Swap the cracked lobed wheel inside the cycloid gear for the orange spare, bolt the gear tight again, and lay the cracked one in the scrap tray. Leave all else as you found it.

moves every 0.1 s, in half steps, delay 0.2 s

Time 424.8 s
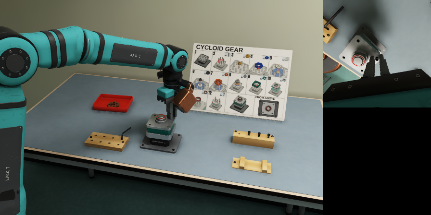C530 R509663522500600500565500576014

R498498499500372500500
R496498498500372500500
R496498498502396501500
R496496498502436501500
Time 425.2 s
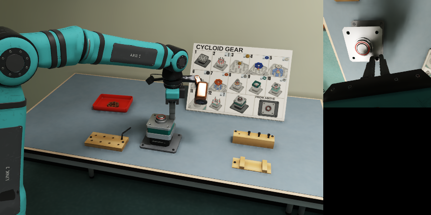C530 R509663522500600499495501600014

hold
R498496499501492498500
hold
hold
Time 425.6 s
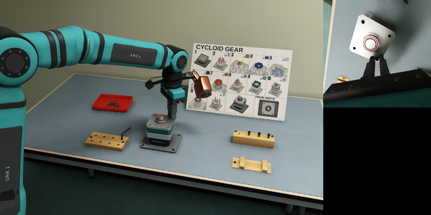C530 R508663522500600500458500591014

R498498499500456500500
R498498499500412500500
R498498499500378500500
R498496499500366500500
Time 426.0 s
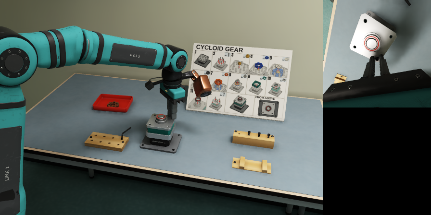C530 R508663522500600500447500585014

R498496499500364500500
R498496499502364501500
R498496499502364501500
R499496497500364500500
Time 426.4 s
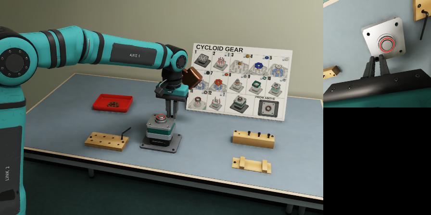C530 R508663522500600500403500524014

R499496497500364500500
R499496497500364500500
R498496499499364502500
R498496499500364500500
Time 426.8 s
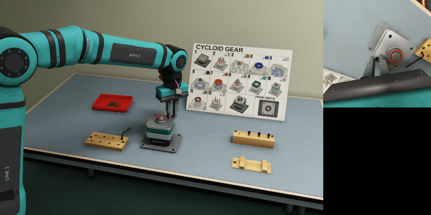C530 R508663522500600500415500447014

R498498499500364500500
R498498499500364500500
R498498499499364502500
R498496499499370502500
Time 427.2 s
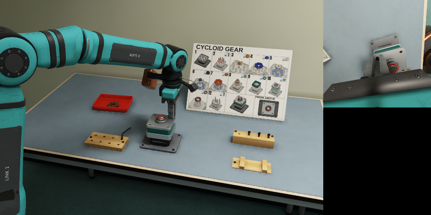C530 R509663522500600500479500402014

R498496499500408500500
R496496498500450500500
hold
R498498499500496500486
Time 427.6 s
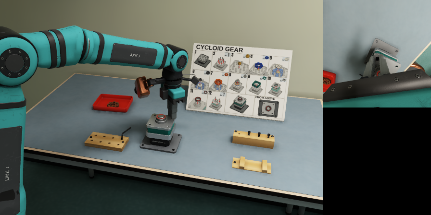C530 R509663522500600500545500411014

hold
hold
R498498499500502500500
R498498499500508500500
R498498499500544500500
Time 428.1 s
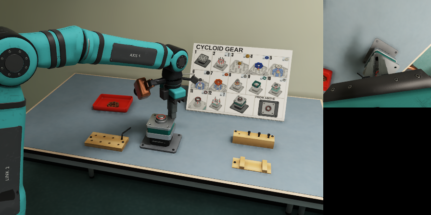C530 R509663522500600500549500413009

R498498499500586500500
R498498499500616500500
R498498499501628498500
R498498499501630498500
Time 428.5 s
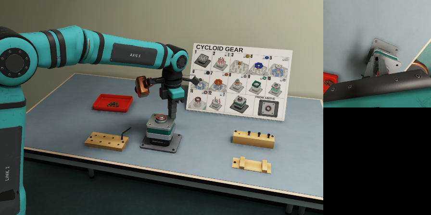C530 R509663521500600500529500404009

R498498499501632498500
R498498499501632498500
R498498499501632498500
R498498499501632498500
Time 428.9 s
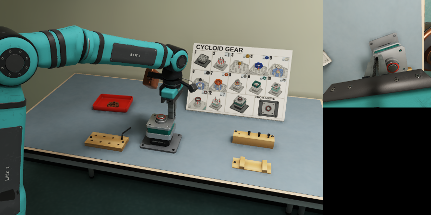C530 R508663521500600499455499411009

R498498499501632498500
R498498499501632498500
R498498499501632498500
R498498499501632498500
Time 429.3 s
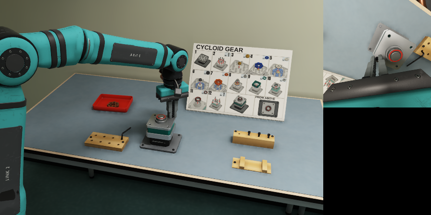C530 R508663522500600500405499468009

R498498499501632498500
R498498499501632498500
R498498499500632500500
R498498499500632500500
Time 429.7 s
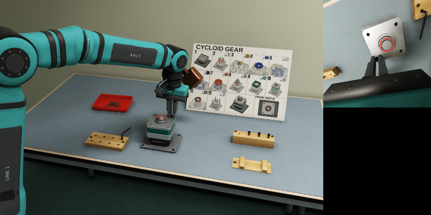C530 R508663522500600500410500544009

R498498499500632500500
R498496499498632499500
R498496499498632499500
R498498499500632500500
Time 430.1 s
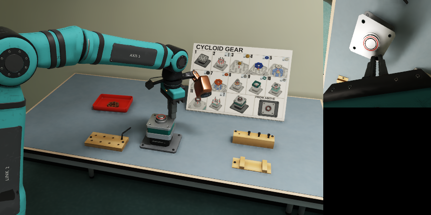C530 R508663522500600501467499594009

R498498499500632500500
R498498499500632500500
R498498499500632500500
R498498499500632500500
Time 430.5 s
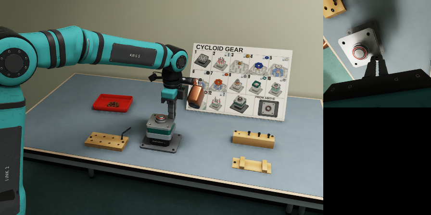C530 R509663522500600500543500590009

R498498499500632500500
R498498499500632500500
R498498499502632501500
R498498499502632501500
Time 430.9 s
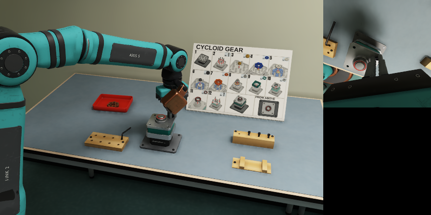C530 R509663522501600500594500534009

R498498499502626501500
R498498499502590501500
hold
hold
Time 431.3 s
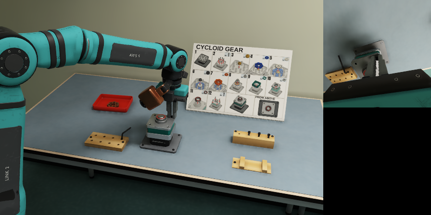C530 R509663522500600500591499459009

R498498499500504500500
hold
hold
hold
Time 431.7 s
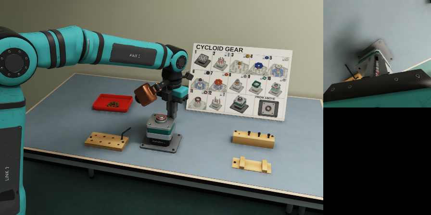C530 R509663522500600500581500441009

R498498499500500500514
R498498499500500500505
hold
hold
hold
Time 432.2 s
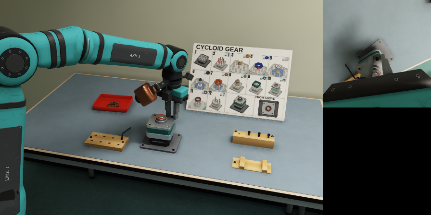C530 R509663522500600500581500441015

hold
R499496497500456500500
R499496497500414500500
R500496500500380500500
R498496499500370500500
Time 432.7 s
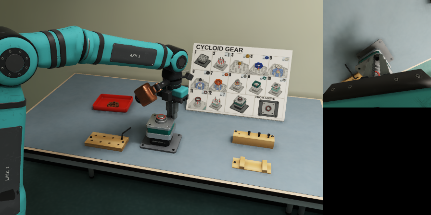C530 R509663522500600500583500445014

R498498499500368500500
R498496499500368500500
R498496499501368498500
R498496499501368498500
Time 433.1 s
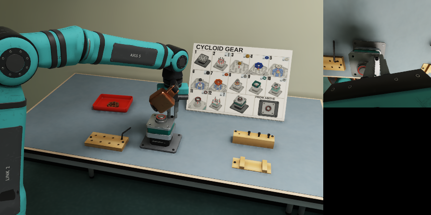C530 R509663522500600500599500514014

R496496498501368498500
R496496498500368500500
R496498498500368500500
R498498499500368500500
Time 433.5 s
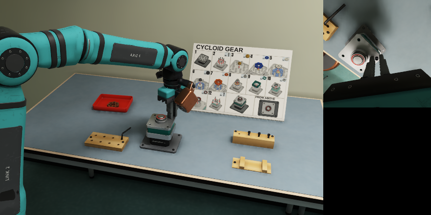C530 R509663522500600500560500580014

R498498499501368498500
R498496499501368498500
R496496498502368501500
R497496497502368501500
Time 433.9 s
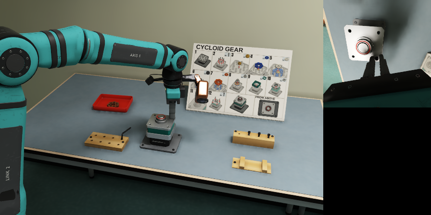C530 R509663522500600499487501599014

R499498497502368501500
R499498497500368500500
R499498497500368500500
R498498499500368500500
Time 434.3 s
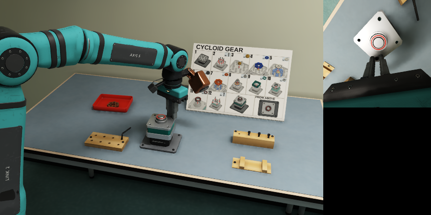C530 R508663522500600500421500561014

R498496499502368501500
R498496499502368501500
R499496497502368501500
R499498497500368500500
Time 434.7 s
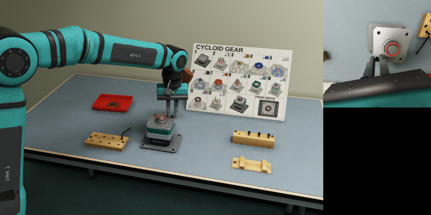C530 R508663522500600500401500488014

R497498497500368500500
R496498498500368500500
R496496498500368500500
R498496499500368500500
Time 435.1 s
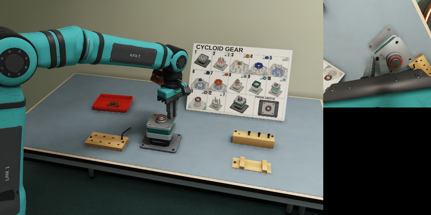C530 R509663521500600500438500422014

R500498500500368500500
R499498502500374500500
R497498501500410500500
hold
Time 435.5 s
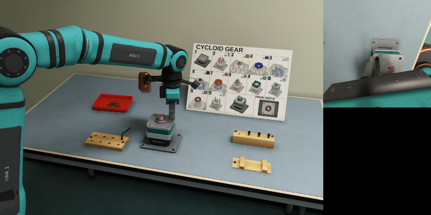C530 R509663521500600500511500401014

hold
R499496497498498499486
hold
hold
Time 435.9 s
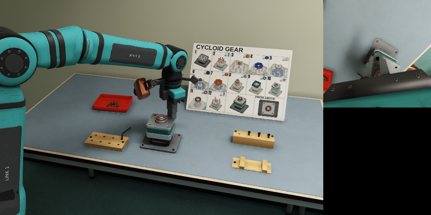C530 R508663522500600501548501412014

R498498499500500500500
R498498499500506500500
R498498499500544500500
R498498499500588500500
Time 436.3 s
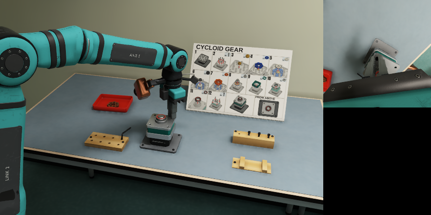C530 R509663522500600500548500412009

R498498499500620500500
R498498499502632501500
R498496499503634499500
R498496499501636498500
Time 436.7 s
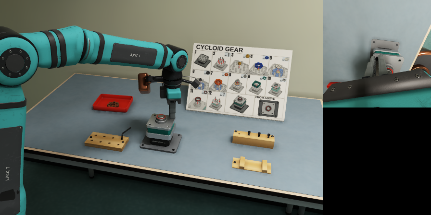C530 R509663521500600499500499400009

R498496499501636498500
R498496499501636498500
R498496499501636498500
R498496499501636498500
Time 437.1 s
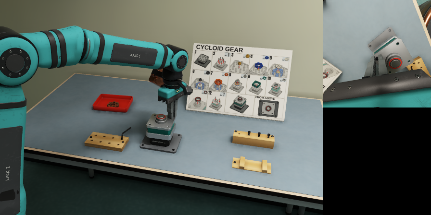C530 R508663521499600499428499430009

R498496499501636498500
R498496499501636498500
R498496499501636498500
R498496499501636498500
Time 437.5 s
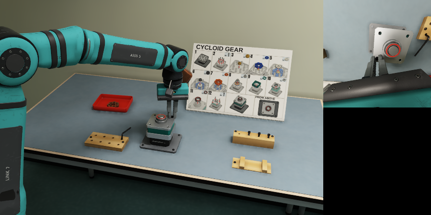C530 R508663522499600500400499503009

R498496499499636497500
R498496499498630499500
R498496499498592499500
hold
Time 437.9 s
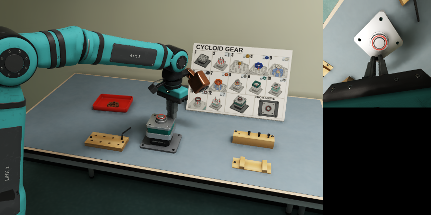C530 R508663522500600500433500574009

R498496499500516500500
hold
hold
hold
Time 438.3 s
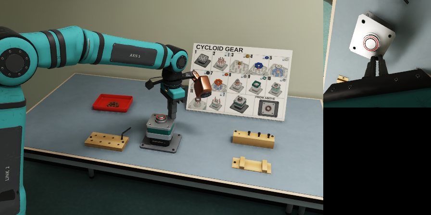C530 R508663522500600500458500591009

R498496499500500500515
R498496499500500500506
hold
hold
hold
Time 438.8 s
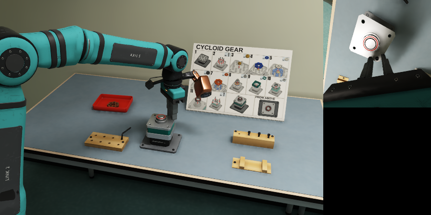C530 R508663522500600500458500591021

hold
R499492497501496498500
R499484497501492498500
R503472497500482500505
R512466497500472500503
R528466496500462500500
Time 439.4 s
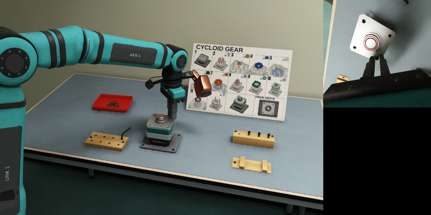C530 R509662522500600500456500590015

R544470491500456500500
R558480489500454500500
R569488490500454500500
R574496492500454500500
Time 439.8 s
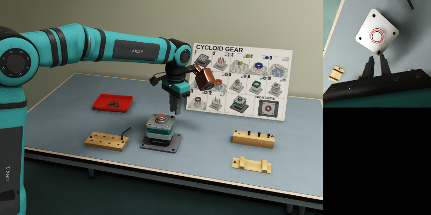C530 R513657521500600500440500580018

R577500491500452500500
R579498492501452498500
R579498492501454498500
R589504493501462498500
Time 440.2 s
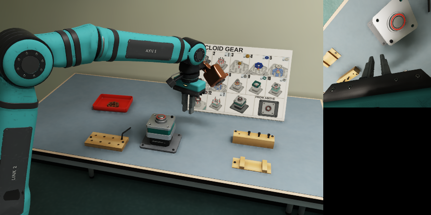C530 R525656520500600500420500560018

R602516490500470500500
R616528487500478500500
R624532485500484500500
R626534485500486500500
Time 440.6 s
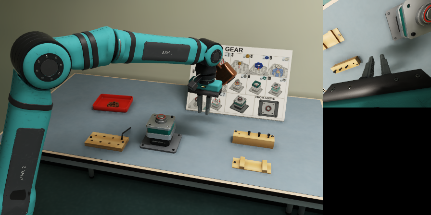C530 R540657519500600500408500539018

R624534485500486500500
R621534486501486498500
R614534487501488498500
R586530489501492498500
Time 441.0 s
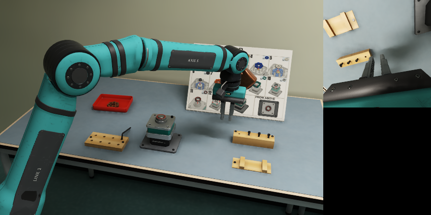C530 R561663517499600500405499531018

R554528492
R529524494
R520522494
R515518496
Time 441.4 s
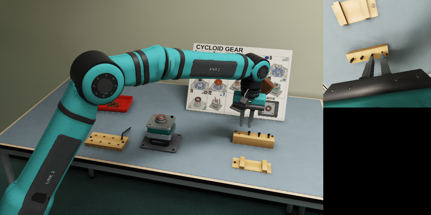C530 R578669515499600500403499525018

R511514496
R505504498
R501500498
hold
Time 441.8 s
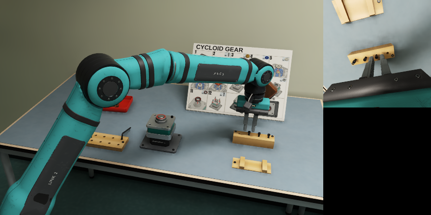C530 R581673514500600500403500525018

hold
R498502499500500500503
R499508502500500500497
R500512500
R500510500
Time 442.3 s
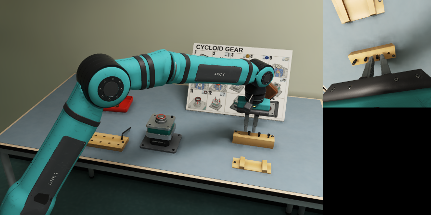C530 R581674514500600500403500525018

hold
hold
R496498498
hold
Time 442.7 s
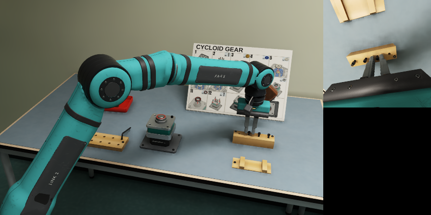C530 R581676515500600500403500525015

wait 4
R498498499500500500485
hold
hold
hold
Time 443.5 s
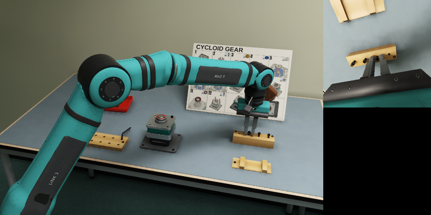C530 R581676515500600500403500525012

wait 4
R498492499
R498488499
R498480499
R498474499
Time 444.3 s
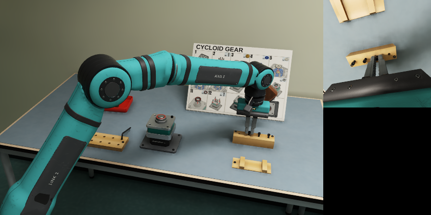C530 R581676515500600500403500525009

R498462499
R496452498
R492442498
R483434499
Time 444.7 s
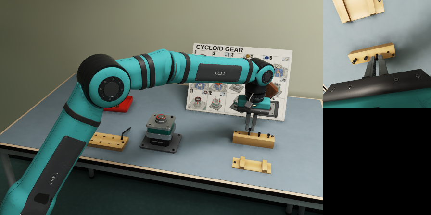C530 R581672515500600500403500525009

R470424499
R455418497
R436424495
R419436494
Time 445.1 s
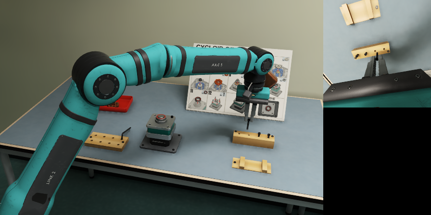C530 R578661515500600500403500525009

R401454490
R386468485
R376476482
R371480480
